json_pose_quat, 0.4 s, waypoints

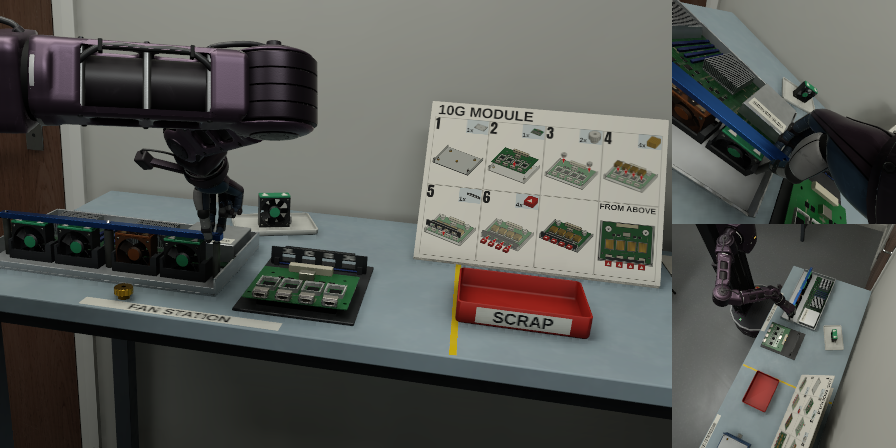R 479 -282 83, 0 -1 -100, 100 -2 0, 10, tips 13 26 104, 20 49 105, 5 49 105, -8 34 52, -17 33 47. Base. Camera -511 -631 447, 94 15 -31, 17 -98 5
{"arm": {"position": [0.479, -0.282, 0.083], "rotation": [0.004, 0.714, 0.700, -0.002], "gripper": 0.010, "thumb": [0.013, 0.026, 0.104], "index": [0.020, 0.049, 0.105], "middle": [0.005, 0.049, 0.105], "ring": [-0.008, 0.034, 0.052], "little": [-0.017, 0.033, 0.047]}, "base": [0.000, 0.000, 0.000]}

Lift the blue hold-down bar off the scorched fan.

{"arm": {"position": [0.479, -0.280, 0.107], "rotation": [0.029, 0.713, 0.700, -0.028], "gripper": 0.000, "thumb": [0.014, 0.040, 0.100], "index": [0.018, 0.044, 0.103], "middle": [0.005, 0.041, 0.102], "ring": [-0.008, 0.033, 0.049], "little": [-0.017, 0.033, 0.045]}}
